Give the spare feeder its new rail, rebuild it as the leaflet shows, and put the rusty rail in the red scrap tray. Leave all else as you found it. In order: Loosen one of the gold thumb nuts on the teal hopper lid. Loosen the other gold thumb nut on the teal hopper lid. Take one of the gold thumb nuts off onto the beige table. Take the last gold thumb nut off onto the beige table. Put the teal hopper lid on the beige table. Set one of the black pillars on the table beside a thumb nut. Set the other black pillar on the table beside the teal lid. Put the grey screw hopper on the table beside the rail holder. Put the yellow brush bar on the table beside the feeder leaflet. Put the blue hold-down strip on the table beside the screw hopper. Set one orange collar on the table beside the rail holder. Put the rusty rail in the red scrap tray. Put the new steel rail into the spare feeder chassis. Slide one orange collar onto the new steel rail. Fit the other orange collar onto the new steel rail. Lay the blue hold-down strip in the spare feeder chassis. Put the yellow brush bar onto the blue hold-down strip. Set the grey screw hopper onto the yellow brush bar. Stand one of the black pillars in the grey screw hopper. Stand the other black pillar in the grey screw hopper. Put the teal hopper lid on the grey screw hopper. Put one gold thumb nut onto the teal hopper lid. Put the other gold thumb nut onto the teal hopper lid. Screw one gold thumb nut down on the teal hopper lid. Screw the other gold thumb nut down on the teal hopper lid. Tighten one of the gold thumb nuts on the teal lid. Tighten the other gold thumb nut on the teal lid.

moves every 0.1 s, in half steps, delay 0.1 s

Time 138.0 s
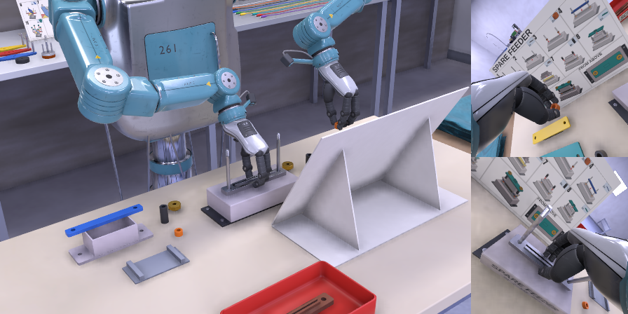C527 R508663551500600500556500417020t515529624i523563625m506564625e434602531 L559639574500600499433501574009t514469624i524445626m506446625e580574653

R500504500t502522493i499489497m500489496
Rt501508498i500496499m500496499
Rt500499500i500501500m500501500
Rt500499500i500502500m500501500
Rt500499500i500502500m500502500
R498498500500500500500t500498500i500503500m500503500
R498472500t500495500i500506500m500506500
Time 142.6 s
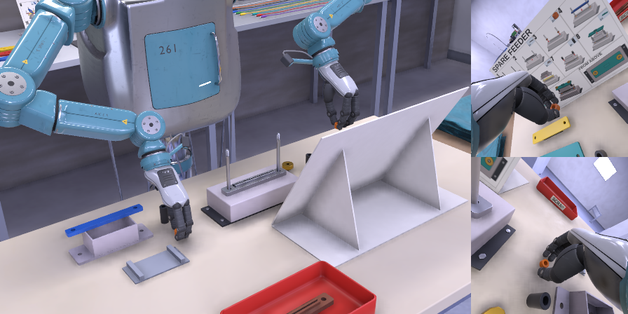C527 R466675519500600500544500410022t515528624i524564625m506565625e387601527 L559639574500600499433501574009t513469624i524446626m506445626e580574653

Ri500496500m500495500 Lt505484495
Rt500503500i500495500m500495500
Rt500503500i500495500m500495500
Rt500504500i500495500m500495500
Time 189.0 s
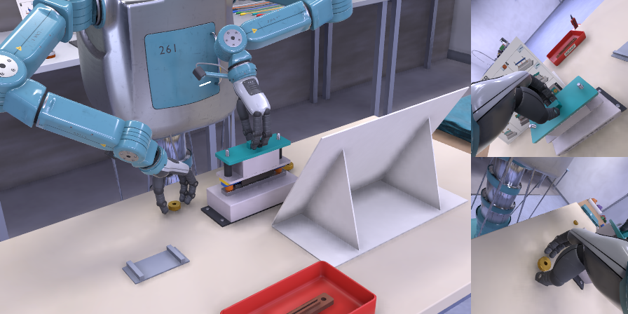C527 R462674546500600500569500572043t515518625i524575625m507576625e385592524 L508639550500600500444500583009t515467624i523443625m507443625e556574606

Ri500495500 Lt500501500i500499500m500499500
Rt500505500i500495500m500495500 Lt500501500i499498500m500498500
Rt500504500i500495500m500495500 Lt500502499i500498499m500497499
Rt500505500i500495500 Lt500502500i500497500m500497500
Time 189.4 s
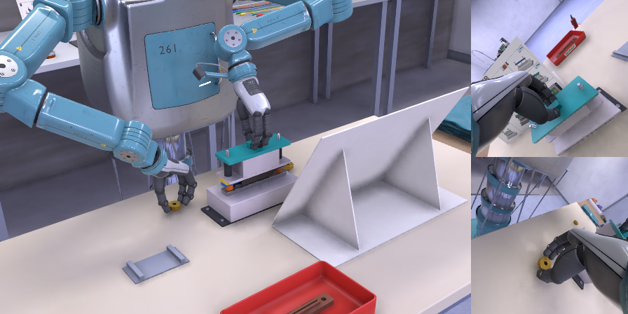C527 R462674546500600500569500572029t515524625i524568625m507569625e385592524 L508639550500600500444500583014t515469624i523441626m507441625e556574606

Rt500505500i500495500m500495500 Lt500509500i500490500m500489500
Rt500501500i500494500m500495500 Lt500513500i500485500m500485500
Ri500500499 Lt500512500i500486500m500486500
Rt500506498i499497499m499499499 Lt500506500
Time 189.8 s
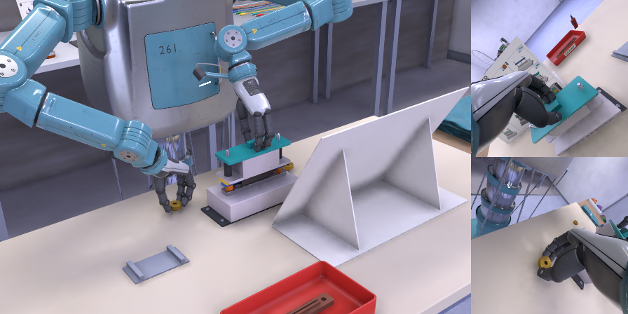C527 R462674546500600500569500572025t515525625i524565626m507565625e385592524 L508639550500600500444500583038t515480624i523427625m507427625e556574606

Rt501514497i499496499m499498499 Lt500502500
Rt502519495i499492498m499495498
Rm500494497
Ri498490497m500493497
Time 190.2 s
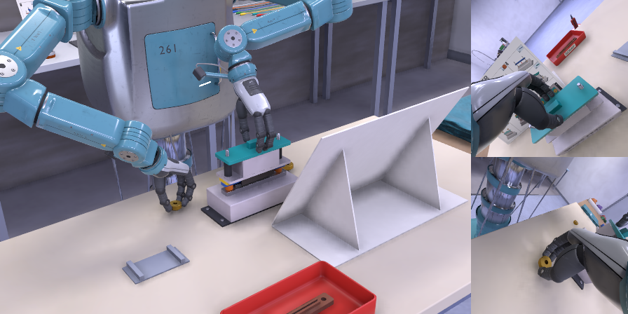C527 R462674546500600500569500572023t515528624i524566626m506566625e385592524 L508639550500600500444500583044t515483624i523424626m507424625e556574606

R500488500 L503486503
R502468500e497478495 L510458508e511468510
R507446496500496500500 L526452520500506500500
R515432492500486500500 L547472538502516500500
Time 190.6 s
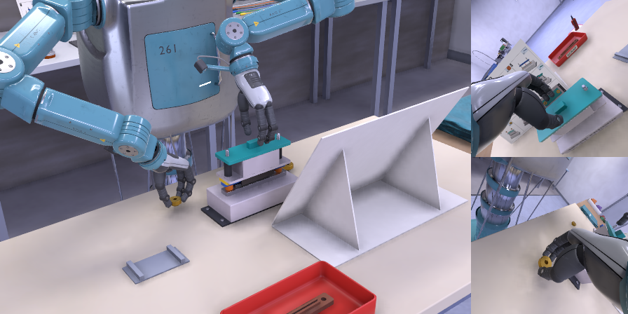C527 R462668545500600500568500573023t515528624i524566626m506565625e385588523 L510633552500600500446500584044t515483624i523424626m507424625e560569609

R524430488500464500500 L563490552502524500500
R527438485500438502500 L574498562500528500500
R530440482500422502500e586482482 L575506566500528502500e566494619
R538432478500416500500e599474485 L569516569500528502500e554498622
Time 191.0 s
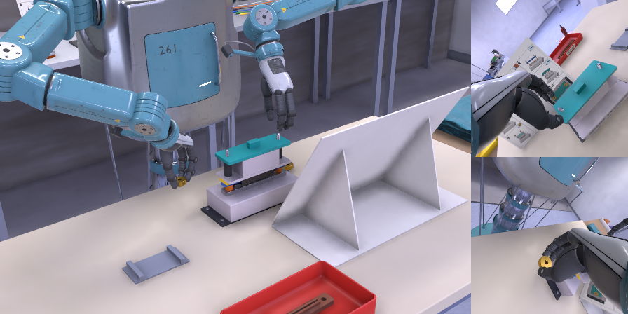C527 R467654542500600500534500594022t515528624i524566626m506565625e396584520 L525632565500600500463500593044t515483624i523424626m507424625e574568631

R542426477500416500500e607470491 L549534570500530500500
R542424477500416502500e607468499 L522558569500530500500
R538430480499416502500e607468508 L500572566502528500500
R535446485498416500500e601472516 L492578564502526500500
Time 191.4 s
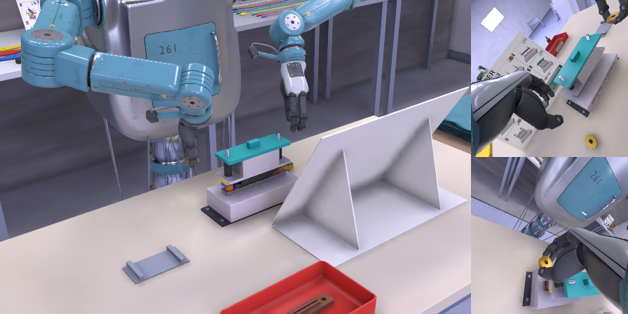C527 R476638537500600500473500596022t515528624i524566626m506565625e418577520 L531643579500600500484500599044t515483624i523424626m507424625e580573651

R545460497498416500500e608476526 L490576558500526500500
R568468516500418500500e626470542 L492570550500524502500
R575484526499428502500e619472552 L495564536500516502500
R560504524498446500500e590486547 L497562521
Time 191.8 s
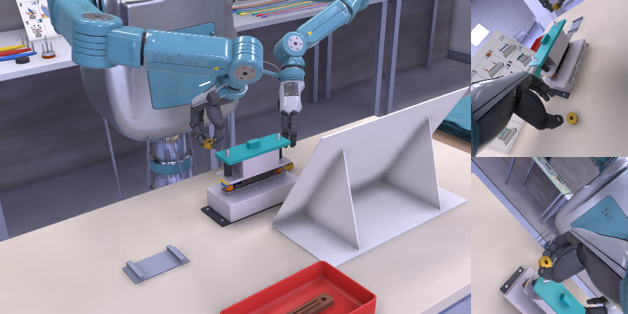C527 R488632539500600501424499565022t515528624i524566626m506565625e442572528 L529658590500600500501500600044t515483624i523424626m507424625e580581660

R533514514498468500500e551504530 L498548509500502500500
R512510505498486500500e520508513 L499522502
R502504501500496498500e502504501 L498506500
Re498498499 L500500500
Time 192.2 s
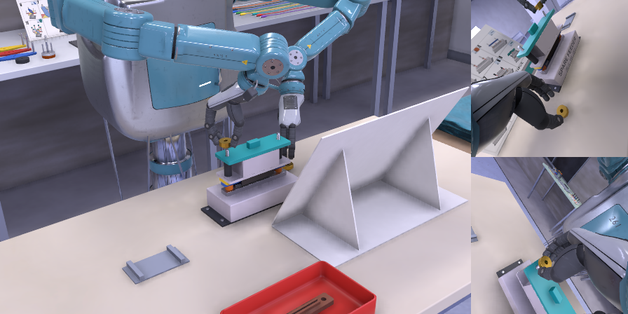C527 R493634541500600500415500553022t515528624i524566626m506565625e448572532 L529664591500600500502500600044t515483624i523424626m507424625e579584660

hold
hold
hold
R502502500 L502518500
R503506497 L506534499
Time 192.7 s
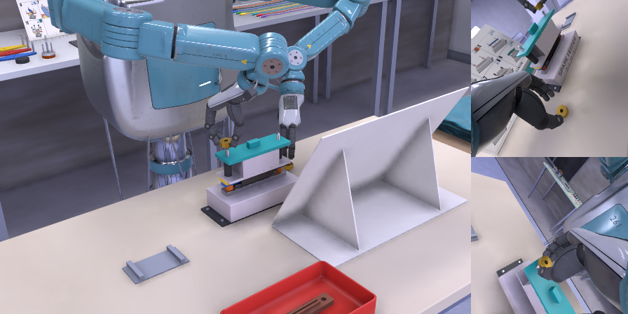C527 R493634541500600500415500553022t515528624i524566626m506565625e448572532 L529665591500600500501500600044t515483624i523424626m507424625e579585659

R504510499t501516496 L504540499
R502510500 L502536500
R500512500 L500528500
R500512500 L500518498
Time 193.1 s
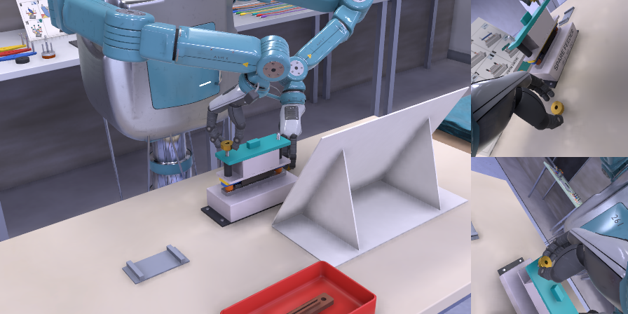C527 R493635541500600500415500553022t514528624i524566625m506565625e449573532 L530673591500600500501500600044t515483624i523424626m507424625e578589659

R500510500
L500502500
hold
hold
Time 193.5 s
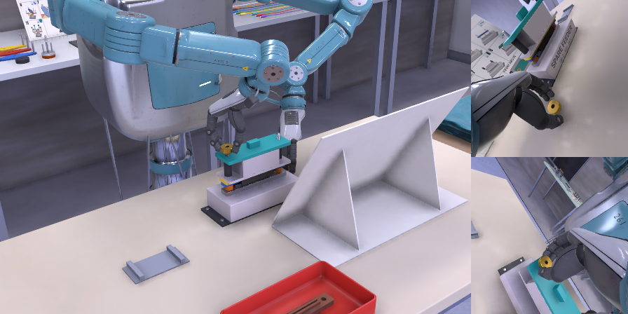C527 R493637541500600500415500553022t514528624i524566625m506565625e449574532 L530674591500600500501500600044t515483624i523424626m507424625e578590658

R500504500
R500508500
hold
hold
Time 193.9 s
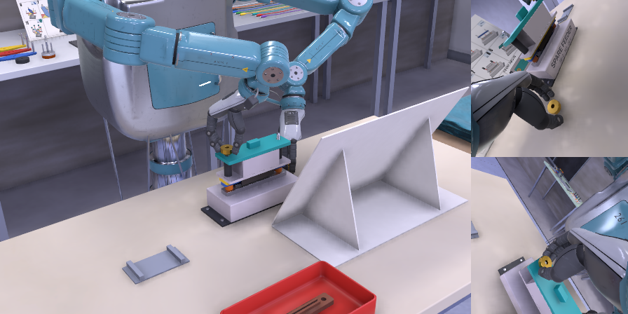C527 R493638541500600500415500553022t514528624i524565625m506565625e449575532 L530674591500600500501500600044t515483624i523424626m507424625e578590658

Lt500497500i500503500m500503500
Lt500495500i500505500m500505500
Lt500495500i500505500m500505500
Lt500496500i500505500m500505500
Lt500497500i500505500m500505500
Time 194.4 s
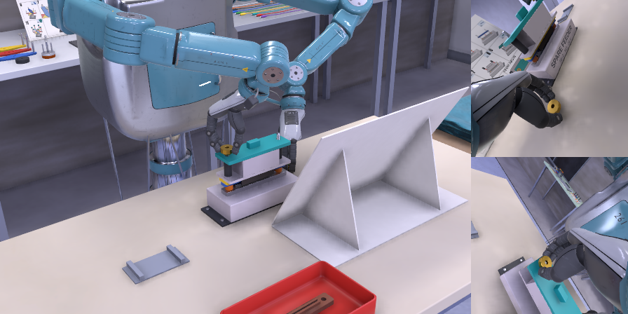C527 R493638541500600500415500553022t514528624i524565625m506565625e449575532 L530674591500600500501500600034t515478624i523429626m507429625e578590658

Lt500497500i500506500m500505500
Lt500497500i500506500m500505500
Lt500496500i500506500m500505500
Lt500501500i500501500m500505500
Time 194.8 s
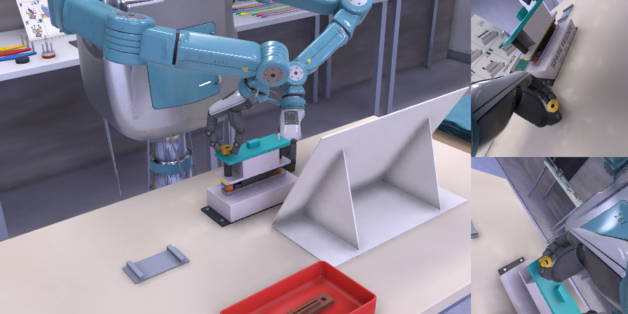C527 R493638541500600500415500553022t514528625i524565625m506565625e449575532 L530674591500600500501500600026t515476624i524435626m507435626e578590658

Lt500498499i500502499m500501499
Lt501491498i500505498m500503498
Lt501485497i499507498m499505498
L500498500t501488498i499505499m499504499
L500482500i499506499
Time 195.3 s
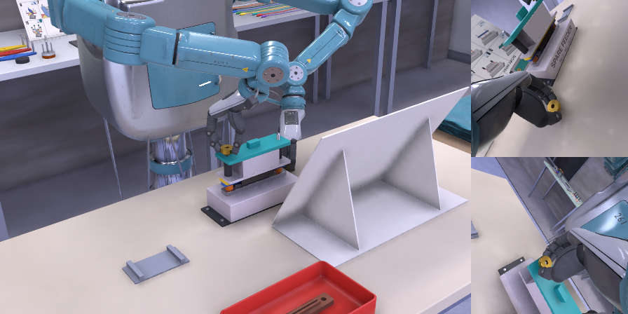C527 R493638541500600500415500553022t514528624i524565625m506565625e449575532 L530674591500600500501500600024t515474624i524436625m506436625e578590658

L501460496m500505498
L501442489i499507498e508462498
L503432481500496500500e508458492
L503442479500484500500e505472486
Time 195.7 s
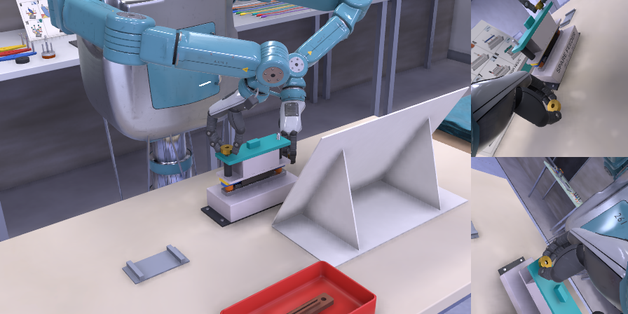C527 R493638541500600500415500553022t514528624i524566625m506565625e449575532 L530665590500600500501500600023t515474624i524436626m506436625e580583658

L503454479500472500500t501487497i499507498m500505498
L503450472500466500500t501486497i499508498m500506498
L505438464500464500500t501485496
L506432459502464500500
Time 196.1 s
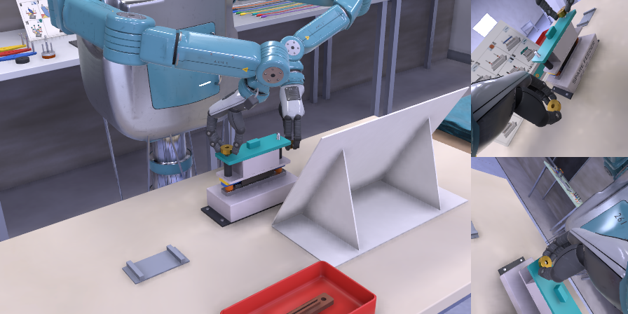C527 R493638541500600500415500553022t514528625i524565625m506565625e449575532 L531653584500600500480500598023t515474624i524436626m506436625e579580652

L506434459502466500500e494468446
L505438462500466498500e490470443
L503444464500466498500e488472445
L497450464500466500500
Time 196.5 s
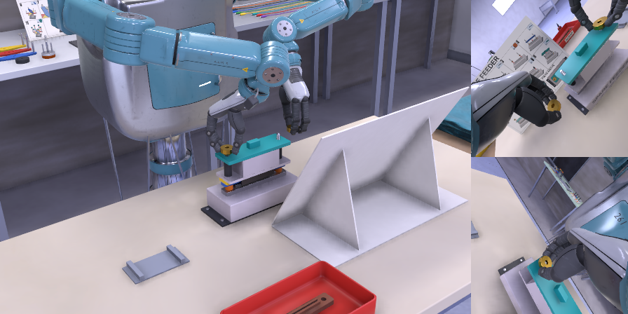C527 R493638541500600500415500553022t514528624i524565625m506565625e449575532 L532639576500600500456500590023t515474624i524436626m506436625e578574641

L488458460500466500500
Rt503516495 L469470450500466500500
L454482442500468498500
L457502453500476498500
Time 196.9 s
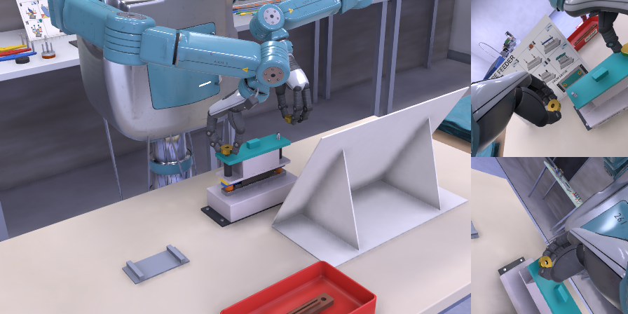C527 R493638541500600500415500553022t515528624i524566625m506565625e449575532 L527631566500600500435500576023t515474624i524436626m506436625e570573623

L472516470500484500500e467510451
L486514487500492500500e483504475
hold
hold
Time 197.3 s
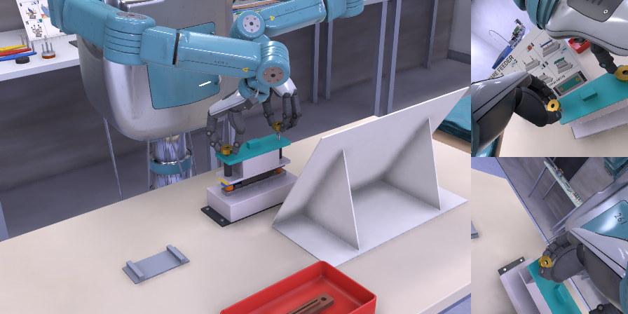C527 R493638541500600500415500553022t515528624i524565625m506565625e449575532 L522633561500600500427500568023t515474624i524436626m506436625e565574616

Li498509497
hold
hold
L502504500
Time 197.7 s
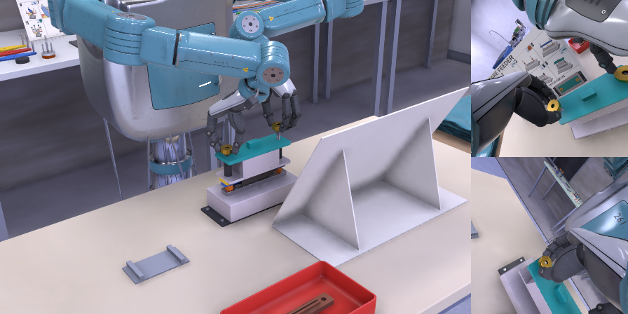C527 R493638541500600500415500553022t515528624i524565625m506565625e449575532 L522633561500600500427500568023t515474624i524436626m506436625e565574616

L502506500
L500510500
L500512500
L500512500
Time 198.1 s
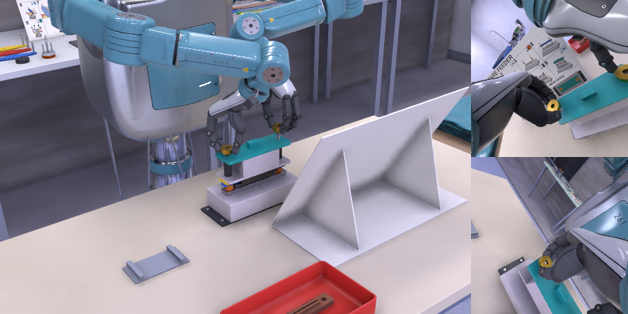C527 R493638541500600500415500553022t515528624i524565625m506565625e449575532 L522635561500600500427500568023t515474624i524436626m506436625e565575616

L500512500
hold
hold
hold
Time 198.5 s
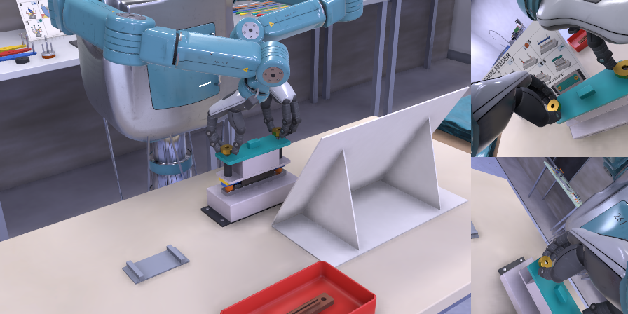C527 R493638541500600500415500553022t515528624i524565625m506565625e449575532 L522637561500600500427500568023t515474624i524436626m506436625e565576616

L500504498
L500508498
L500508500
hold
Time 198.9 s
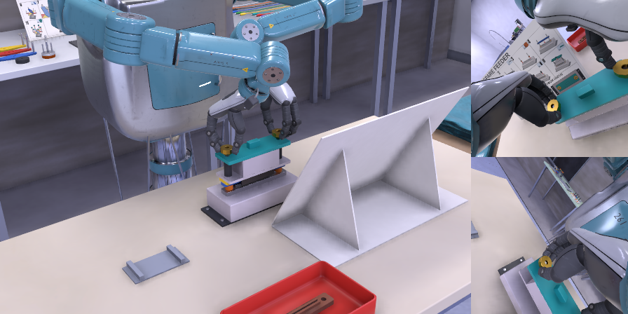C527 R493638541500600500415500553022t515528624i524565625m506565625e449575532 L522638561500600500427500568023t515474624i524436625m506436625e565577616

hold
R501502498500546500500e481502488 L500504500500546502500
R501504498500594500500 L500504500500592502500
R501504498500612500500e428508461 L500504500500612500500e550472584
R499502496500612500500 L498504500502612500500
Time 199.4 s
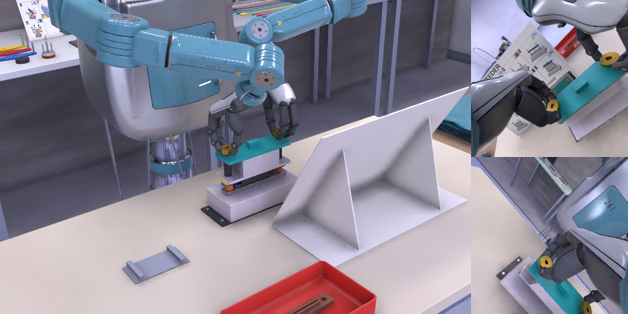C527 R493638541500600500445500584022t515528624i524566625m506565625e440576527 L522638560500600500462500592023t515474624i523436625m506436625e572573627

R499502496502602500500e412500463 L499504502502602501500
R499502496501590498500 L499504502500590502500e512456532
R499502496500580498500 L500504502500580502500
R499502496502570500500 L500504502500570502500
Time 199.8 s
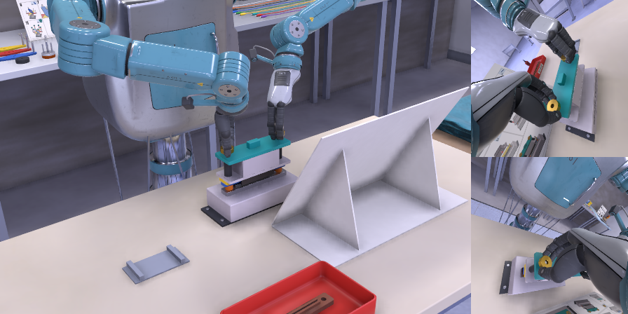C527 R493638541500600499513501599022t515528624i524566625m506566625e423575521 L522638561501600500532499595023t515474624i523436625m506436625e575564634

R499502496502564500500 L500504502500562502500e494476491
R500502498500560500500 L502504501500558502500
R500502498500562500500e451478494 L502504500500562500500
R499502496500572500500 L500504502500572500500
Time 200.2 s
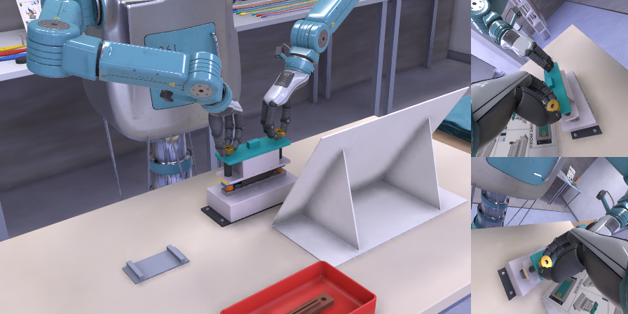C527 R493638541500600500556500583022t515528624i524566625m506566625e412573519 L522638561501600500571500571023t515474624i523436625m506436625e575565633

R499504496500582500500e457444501 L500504502500582502500e491550471
R499502496500576498500 L500502502500578502500
R500502498500564498500 L500502502500564502500
R498502499500554500500 L500504500502554500500
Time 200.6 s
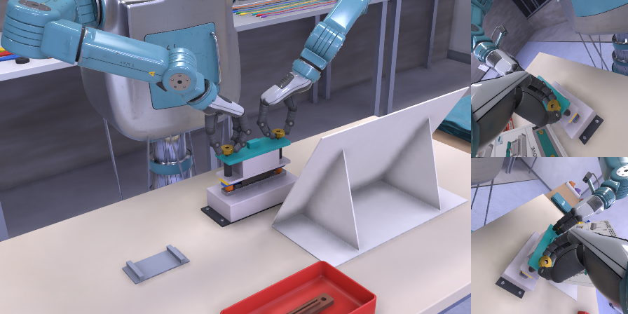C527 R493638541500600500591500542022t515528624i524566625m506565625e407561519 L522638561500600499597500524023t515474624i523436625m506436625e572573626

R498502500502550501500e496482501 L500502500502552500500
R498504500502556501500e484528496 L500502502500556500500e473506457
R498504500500570500500e477570491 L500502502500568500500
R498504500498582500500e490580492 L500502502500580498500
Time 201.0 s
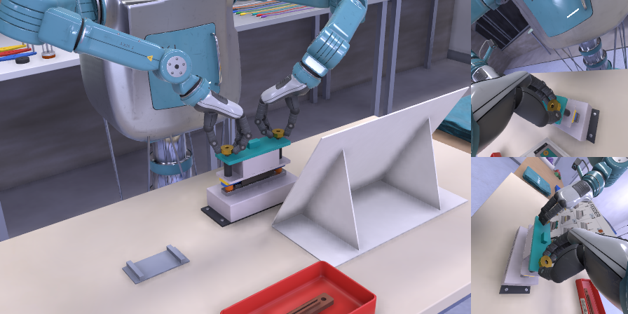C527 R493638541499600501600501502022t515528624i524566625m506566625e404564519 L522638561500600500598500482023t515474624i523436625m506436625e566575617

R498502499500594500500 L502502500501592498500
R500502500500606500500 L502502500502604500500e431500431
R500502500498612500500 L502502501500610500500
R500502500498614500500e605520516 L502502501500612498500e438490450
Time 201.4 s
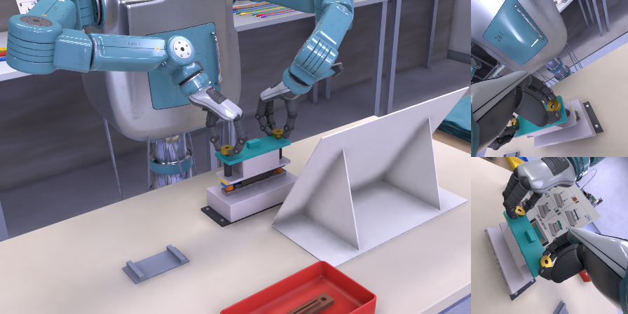C527 R493638541500600501577501436022t515528624i524566625m506565625e415575519 L522638561499600500563501422023t515474624i523436625m506436625e553576603

R500502502498586500500 L502502500500584498500
R500502500498540500500 L502502500500540498500
hold
hold
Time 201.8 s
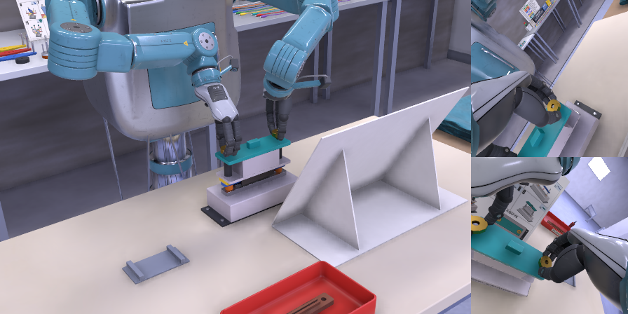C527 R493638541501600500538500408022t515528624i524565625m506565625e425577521 L522638561500600500519500402023t515474624i523437625m506436625e547574599

Rt501511497i499493498m500495498 Lt500490497i499506498m500504498
Rt500503500i500498500m500499500 Lt500497500i500502500m500501500
Rt500499500i500501500m500501500 Lt500501500i500499500m500499500
Rt500499500i500502500m500502500 Lt500501500i500498500m500499500
Rt500499500i500502500m500502500 Lt500502500i500498500m500498500
Rt500498500i500502500m500503500 Lt500502500i500497500m500498500
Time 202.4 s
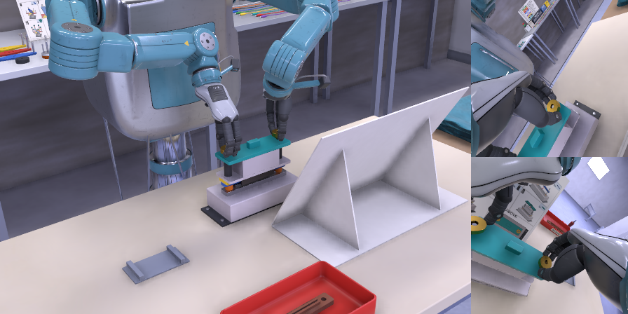C527 R493638541500600500538500408027t515526624i524568626m506567625e425577521 L522638561500600500519500402027t515476624i523434625m506434625e547575599

R502498500t500494500i500506500m500506500 L500498500t501506500i500492500m500491500
R501496498500494500500t501494500 L498496499500492500500t500505500
R501498498500454500500e460480490 L498498499500454500500t500502500m500494500
R501500498500412500500m500502501 L498500500500412500500e543506530
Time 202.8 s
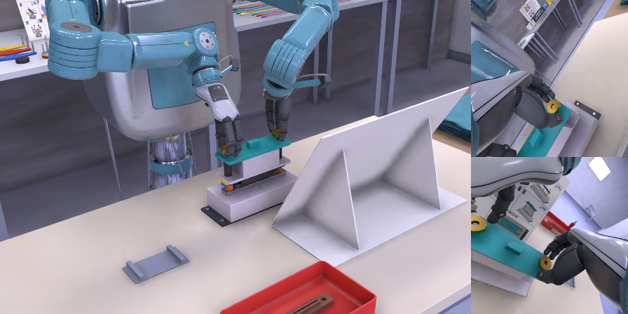C527 R493638541500600500550500414038t515520624i524573626m506573625e422575520 L522638561500600500533499406040t515481624i523427626m506426625e549575600

R500500500500392500500 L500500500500392500500
R499498502500388500500 L500500500500390500500e568502563
R499500502500400500500e442466498 L500500500500400502500
R500500500502414500500e471452501 L500500500500414502500
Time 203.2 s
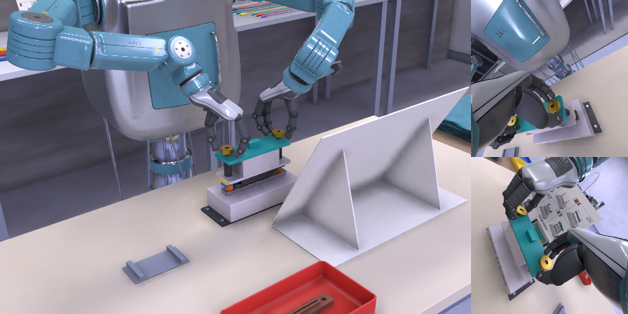C527 R493638541499600499596501473039t515519624i524573626m506574626e406569518 L522638561501600500590499455039t515480624i523427626m506426625e562575612

R500498500502422500500 L500500500499422502500
R502496500502430500500 L500500500499430502500e539492554
R502498500501438498500 L500498500498438500500
R501500498500444498500 L500500500500442500500
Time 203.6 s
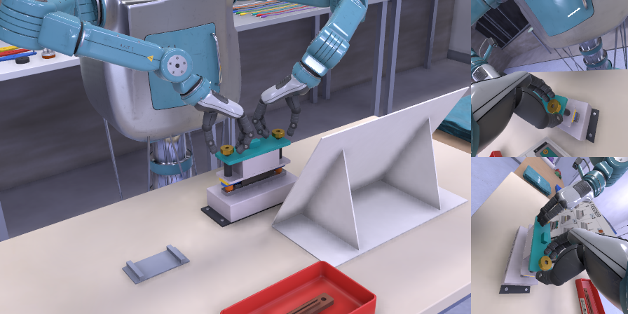C527 R493638541499600500597501525039t515519624i524573626m506574626e406560519 L522638561501600500600499507039t515480624i523427626m506426625e570574623

R501502498500440500500 L500502500500440500500
R500500500500428502500e517548496 L502502500500430500500e521466542
R499500502500420500500 L502500500500422500500e512438530
R501498504501424498500 L500498500498426500500
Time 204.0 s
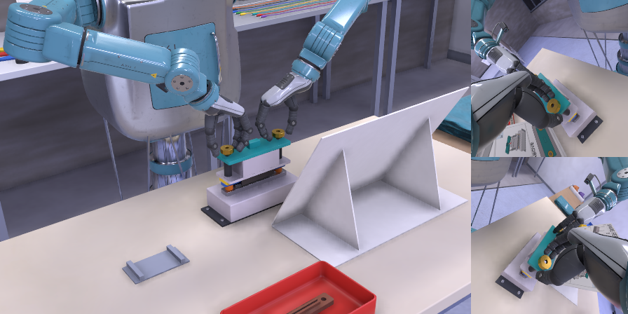C527 R493638541499600500573501569039t515519624i524573626m506574626e410569519 L522638561501600501584499555039t515480624i523427626m506426625e574566631

R500500502502436500500 L498498499498438500500
R500502500500446500500 L500500500500446502500
R500500500498452500500 L500500500500450502500e494470500
R500500500498450500500e541502508 L499500502500450500500e509518512
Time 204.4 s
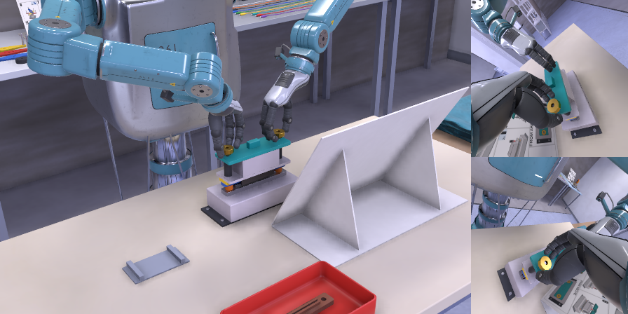C527 R493638541500600500537500593039t515519624i524573626m506574626e418574520 L522638561500600500554499584039t515480624i523427626m506426625e572555632

R500500500498436500500 L498500500500436500500
R500502500498420500500 L501500498500420500500e515584509
R500502500500408500500 L503498495498406499500
R500502500498398500500e587498535 L506498499498394499500
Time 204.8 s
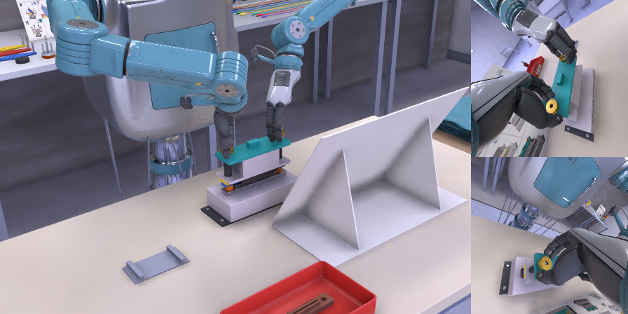C527 R493638541501600500482500598039t515519624i524573626m506574626e433576524 L522638561500600501502499600039t515480624i523427626m506426625e575569632

R498502500498390500500 L501498498498388499500
R500500500498388500500e574490541 L500500498500388498500e449524412
R500500500499410502500 L500500500500408498500e450510424
R500500498496452501500 L500500500500452498500
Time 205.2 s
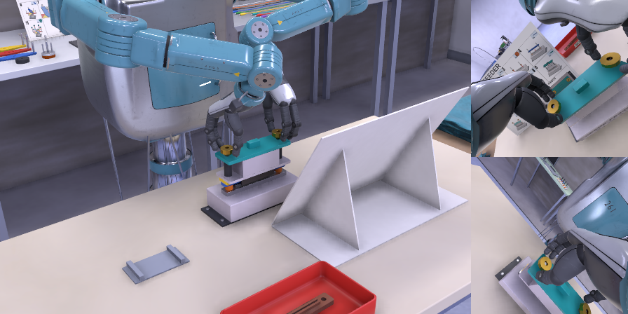C527 R493638541500600501419499559039t515519624i524573626m506574626e448574531 L522638560499600500432500573039t515480624i523427626m506426625e566574617

R500500498498486500500
L499502502502498500500
hold
L500500500
